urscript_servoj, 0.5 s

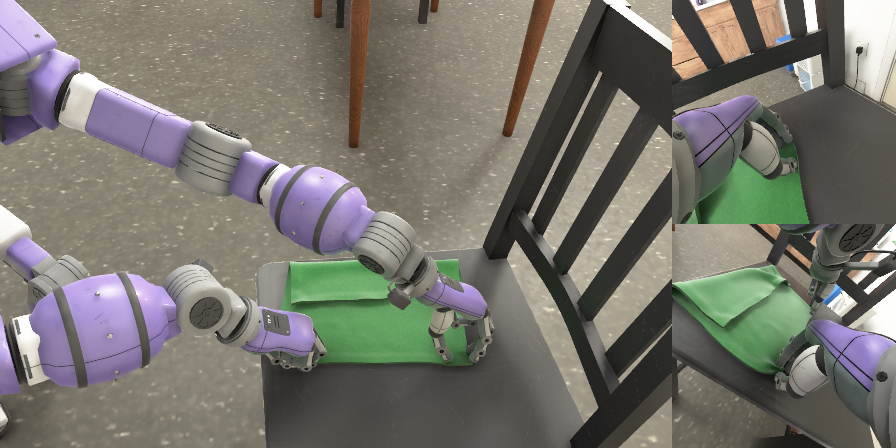R joints 127 -6 -97 61 -114 44 -151, 661 208 469, 2 2 -100, 68 73 3, 8, tips 17 40 120, 23 65 124, 6 63 123, -10 40 62. L joints 114 26 -46 31 32 -46 55, 856 375 472, 26 -18 -95, -72 -69 -7, 23, tips 16 -28 123, 24 -65 125, 6 -66 125, -10 -40 66. Torso joints 5. Camera 980 -135 1221, -41 58 -70, 80 60 2
servoj([2.2183, -0.0963, -1.6921, 1.0645, -1.9929, 0.7762, -2.6293]) # right
rq_move(233) # right
set_thumb([0.017, 0.040, 0.120]) # right
set_index([0.023, 0.065, 0.124]) # right
set_middle([0.006, 0.063, 0.123]) # right
set_ring([-0.010, 0.040, 0.062]) # right
servoj([1.9864, 0.4534, -0.7947, 0.5326, 0.5515, -0.8070, 0.9561]) # left
rq_move(194) # left
set_thumb([0.016, -0.028, 0.123]) # left
set_index([0.024, -0.065, 0.125]) # left
set_middle([0.006, -0.066, 0.125]) # left
set_ring([-0.010, -0.040, 0.066]) # left
set_torso([0.005])

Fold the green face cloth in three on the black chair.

servoj([2.2094, -0.1193, -1.6910, 1.0179, -1.9726, 0.7754, -2.6644]) # right
rq_move(255) # right
set_thumb([0.016, 0.047, 0.119]) # right
set_index([0.023, 0.056, 0.123]) # right
set_middle([0.006, 0.057, 0.122]) # right
set_ring([-0.010, 0.041, 0.057]) # right
servoj([1.9599, 0.4675, -0.7986, 0.5816, 0.5351, -0.8219, 0.9886]) # left
rq_move(230) # left
set_thumb([0.015, -0.034, 0.124]) # left
set_index([0.024, -0.056, 0.125]) # left
set_middle([0.006, -0.058, 0.125]) # left
